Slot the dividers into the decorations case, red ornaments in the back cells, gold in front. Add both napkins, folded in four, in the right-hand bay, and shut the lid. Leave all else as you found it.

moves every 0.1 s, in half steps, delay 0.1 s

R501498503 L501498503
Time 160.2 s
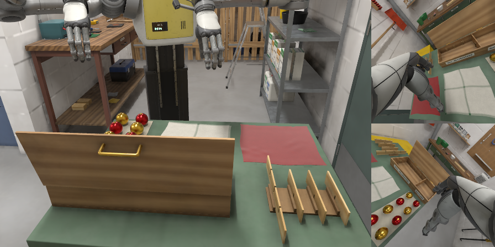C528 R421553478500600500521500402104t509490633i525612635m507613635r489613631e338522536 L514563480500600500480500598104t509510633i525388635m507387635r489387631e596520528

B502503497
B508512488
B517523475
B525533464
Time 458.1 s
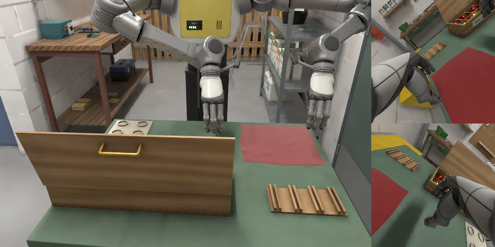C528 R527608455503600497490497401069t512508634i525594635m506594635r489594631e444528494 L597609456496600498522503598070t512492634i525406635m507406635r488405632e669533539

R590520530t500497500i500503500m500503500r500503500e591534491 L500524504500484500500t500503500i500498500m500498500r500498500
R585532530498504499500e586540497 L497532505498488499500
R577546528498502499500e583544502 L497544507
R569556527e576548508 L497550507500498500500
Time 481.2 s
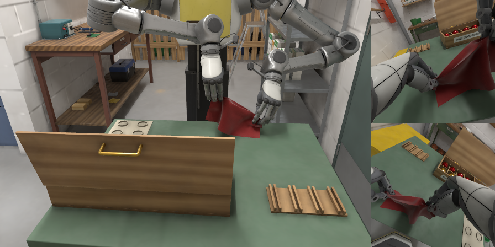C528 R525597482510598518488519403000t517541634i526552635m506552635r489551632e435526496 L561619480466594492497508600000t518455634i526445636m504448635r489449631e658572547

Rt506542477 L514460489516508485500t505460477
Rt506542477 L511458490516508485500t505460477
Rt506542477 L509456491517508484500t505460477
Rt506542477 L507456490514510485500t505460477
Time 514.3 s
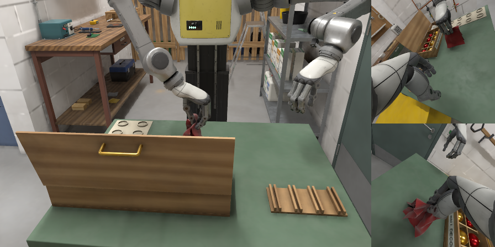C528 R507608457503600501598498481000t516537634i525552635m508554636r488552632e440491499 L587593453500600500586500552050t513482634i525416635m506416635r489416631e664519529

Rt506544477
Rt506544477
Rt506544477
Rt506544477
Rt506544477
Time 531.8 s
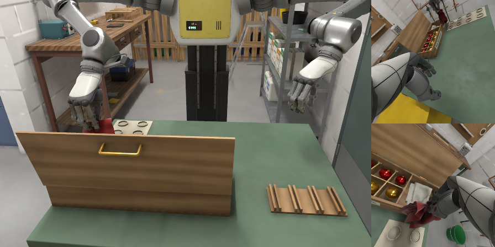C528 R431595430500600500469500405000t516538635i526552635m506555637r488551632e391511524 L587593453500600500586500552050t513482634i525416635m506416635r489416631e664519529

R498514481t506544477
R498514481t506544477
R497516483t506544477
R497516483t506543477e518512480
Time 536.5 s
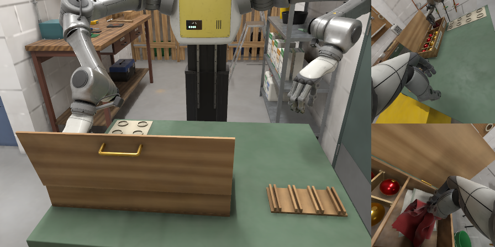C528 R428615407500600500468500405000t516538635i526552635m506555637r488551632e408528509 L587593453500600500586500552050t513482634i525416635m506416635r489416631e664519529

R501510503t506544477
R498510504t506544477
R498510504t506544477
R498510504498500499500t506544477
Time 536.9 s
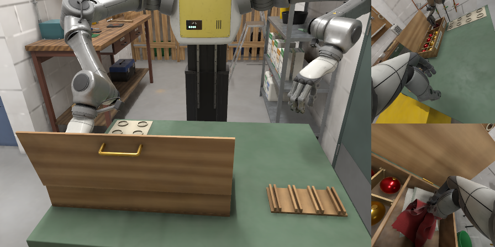C528 R429618407500600500468500405000t516538635i526552635m506555637r488551632e409530509 L587593453500600500586500552050t513482634i525416635m506416635r489416631e664519529

R498508504t506543477
R498504504t506543477
Rt506544477
Rt506544477
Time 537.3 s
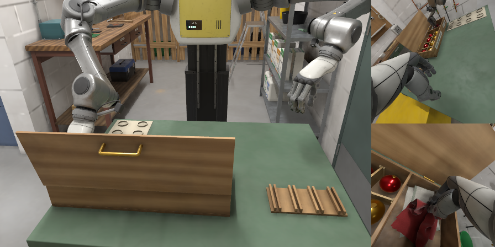C528 R429620407500600500468500405000t516538634i526552635m506555637r488551632e408531509 L587593453500600500586500552050t513482634i525416635m506416635r489416631e664519529

Rt506544477
Rt506543477
R500500504t506541478i493478488m499485491r500501500
R499500506t502525489i497494497m500497496r500509501
R501498507502500501500t499500498i500513501m500512498r500517501
R500498509t498487500i501522500m501520500r500520500
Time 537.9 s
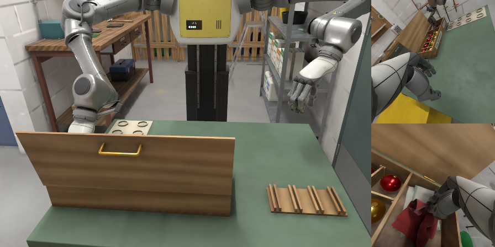C528 R429620408500600500468500405000t517539634i525555636m506556636r488556632e408531509 L587593453500600500586500552050t513482634i525416635m506416635r489416631e664519529

R500498509t497482501i500522499m500516499r500513499
R499496511m500513500r500510499
R499496511t499494501i499505500r500506500
R500496509t500499500m500503500r500505500
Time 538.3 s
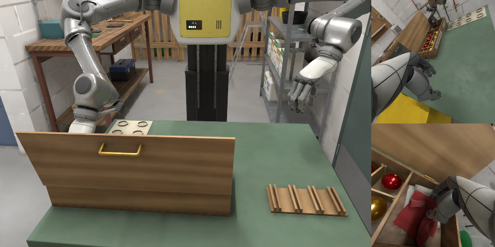C528 R429620409500600500468500405034t514525634i525577635m507574635r488573631e407531510 L587593453500600500586500552050t513482634i525416635m506416635r489416631e664519529

R500496509t500501500
R500494509i500499500
R500492509
R499490506
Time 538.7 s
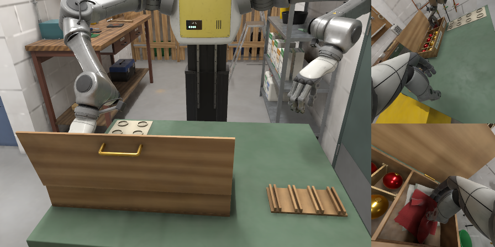C528 R429619410500600500468500405037t514524634i525577636m507577635r488577631e406530511 L587593453500600500586500552050t513482634i525416635m506416635r489416631e664519529

R500484504
R500476504e502484496
R499466506e499476497
R499458506e498470499
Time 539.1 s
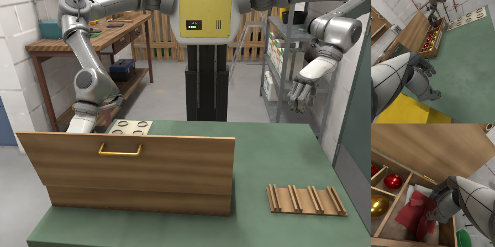C528 R429616411500600500468500405036t514525634i525577636m507577635r488577631e405526511 L587593453500600500586500552050t513482634i525416635m506416635r489416631e664519529

R498450508
R500448509
R502446510
R500450509
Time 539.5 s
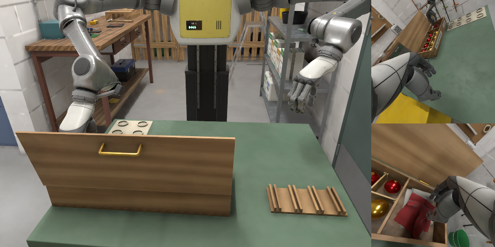C528 R429607412500600500468500405036t514525634i525577636m507577635r488577631e403521512 L587593453500600500586500552050t513482634i525416635m506416635r489416631e664519529

R500462509
R499480506
R498494504
R499498502
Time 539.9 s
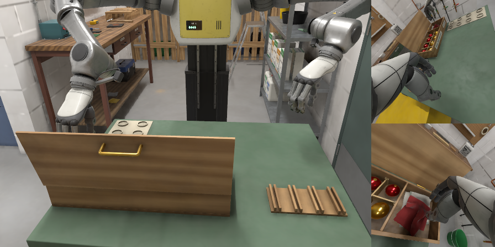C528 R429599413500600500468500405036t514525634i525577636m507577635r488577631e401516514 L587593453500600500586500552050t513482634i525416635m506416635r489416631e664519529

hold
hold
R504502506500498496500t500502500i500498500r500499500
R509508509502494492500t501504500i500496500m500496500r500496500
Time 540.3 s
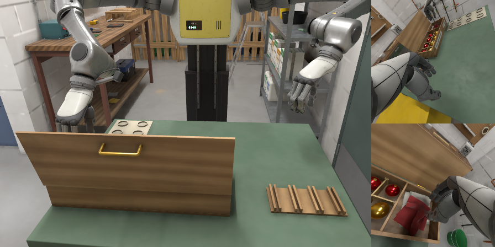C528 R430600413501600500469501405036t514525634i525576636m507577635r488577631e401516514 L587593453500600500586500552050t513482634i525416635m506416635r489416631e664519529

R514514511504492487500t501505500i500495500r500495500
R521518512507492481500t501505500i500495500m500496500r500495500
R523520513506490478500t501504500i500495500m500496500r500495500
R523520513505490480500t501504500i500495500m500496500r500495500e504506497
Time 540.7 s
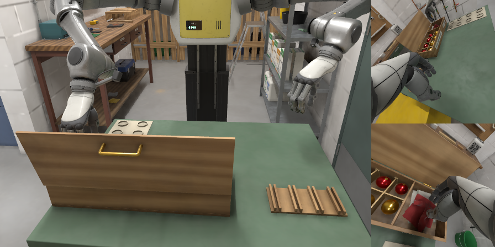C528 R434603415511599504474507404026t515530634i525571636m507573635r488572631e400517515 L587593453500600500586500552050t513482634i525416635m506416635r489416631e664519529

R520518514505490480500t501504500i500495500m500496500r500495500e504506497
R523518513505490480500t501504500i500495500m500496500r500495500
R521522512507490481500t501504500i500495500m500496500r500495500
R519522511505492485500t501504500i500496500m500496500r500496500
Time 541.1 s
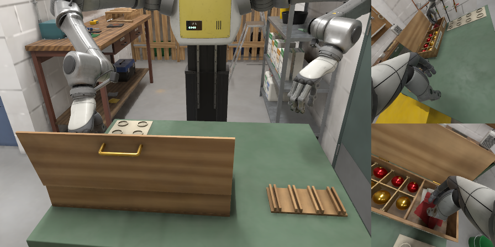C528 R440608418526596511484515402014t516535634i525564636m506567635r488565632e400520515 L587593453500600500586500552050t513482634i525416635m506416635r489416631e664519529

R514524511503494488500t501504500m500496500r500497500
R508528511502496492500t500501500m500498500
R505532509t501507498i499495498m500498499
R503534508t500501500i500499500m500499500
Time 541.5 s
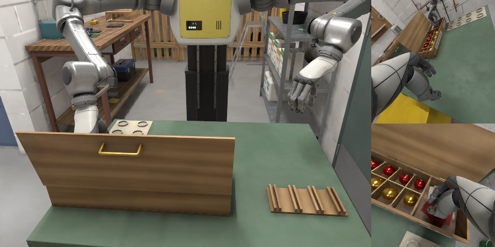C528 R442614419531594513489518402007t517539634i525561635m506564635r488562632e401524514 L587593453500600500586500552050t513482634i525416635m506416635r489416631e664519529

R501532507t500503499i500498499
R501532507t500508498i499496499m500498500
R502526505t500498500i500502500m500499500
R502518505t499497501
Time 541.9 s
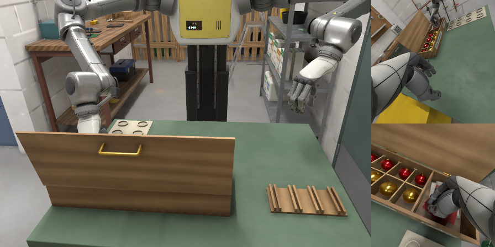C528 R443621420531594513488518402000t518545633i524558634m506562635r488562631e402528514 L587593453500600500586500552050t513482634i525416635m506416635r489416631e664519529

hold
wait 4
R501498503
hold
R501498503
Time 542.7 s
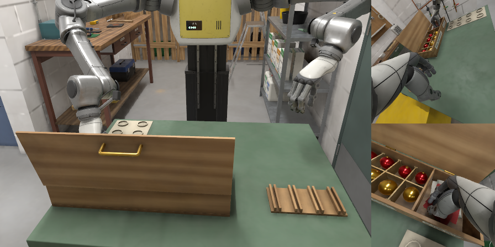C528 R443622420531594513488517402006t517540634i525562635m506562635r488562631e402529514 L587593453500600500586500552050t513482634i525416635m506416635r489416631e664519529

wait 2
R496498503
R494498504
R489498504e504498495
R488498503e504498495
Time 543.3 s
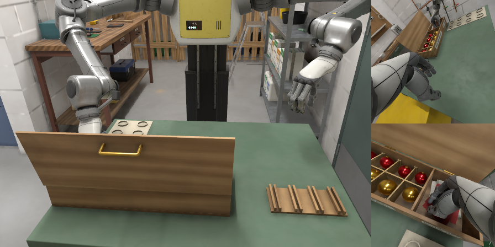C528 R442622420531594513488517402006t517540634i525562635m506562635r488562631e402529514 L587593453500600500586500552050t513482634i525416635m506416635r489416631e664519529

R488498503e504500497
R488496506e502502496
R488498506e503498499
R487498505e504500497
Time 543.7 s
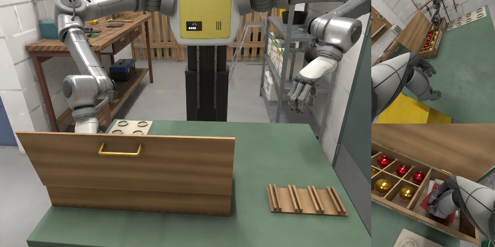C528 R440622420531594513488517402006t517540634i525562635m506562635r488562631e401528514 L587593453500600500586500552050t513482634i525416635m506416635r489416631e664519529

R488498503e504504497
R489500504
R489498504
R488496506501502498500
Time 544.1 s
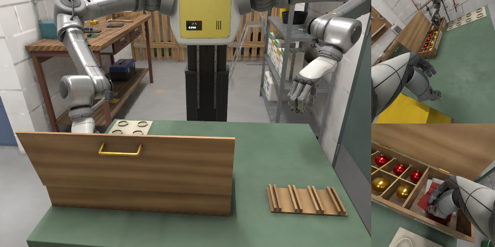C528 R437622420531594513488517402006t517540634i525562635m506562635r488562631e400528515 L587593453500600500586500552050t513482634i525416635m506416635r489416631e664519529

R488498506
R487498505500500500500
R488498503
R489498504
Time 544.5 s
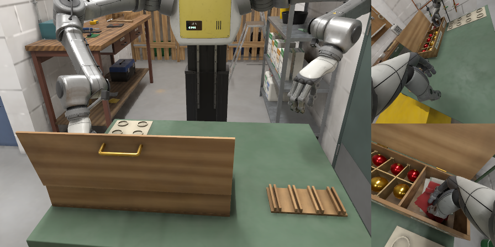C528 R435622421532594513488518402006t517540634i525562635m506562635r488562631e399528516 L587593453500600500586500552050t513482634i525416635m506416635r489416631e664519529

R491498505
R494498504
hold
hold
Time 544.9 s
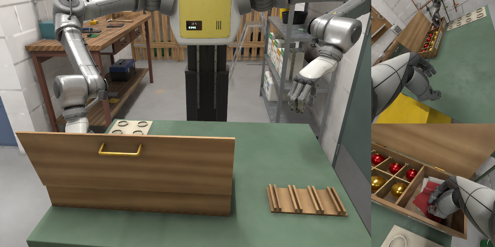C528 R433622421532594513488518402006t517540634i525562635m506562635r488562631e399528516 L587593453500600500586500552050t513482634i525416635m506416635r489416631e664519529

hold
R496498503
R492498503
R487498505
R485498504
R487498505
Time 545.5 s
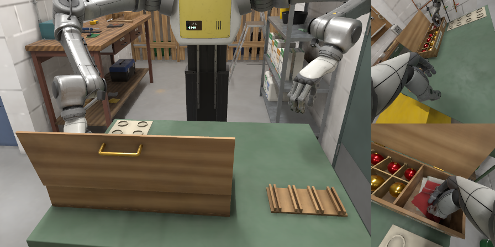C528 R431622421532594513488518402006t517540634i525562635m506562635r488562631e399528516 L587593453500600500586500552050t513482634i525416635m506416635r489416631e664519529

R491498505
hold
hold
hold
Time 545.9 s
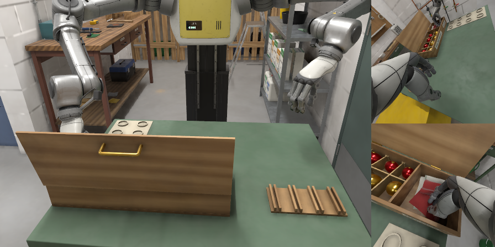C528 R430622421532594513488518402006t517540634i525562635m506562635r488562631e398528517 L587593453500600500586500552050t513482634i525416635m506416635r489416631e664519529

hold
R502488501
R502478501
R504466500
R504460500501500503500
R505456498500500504500
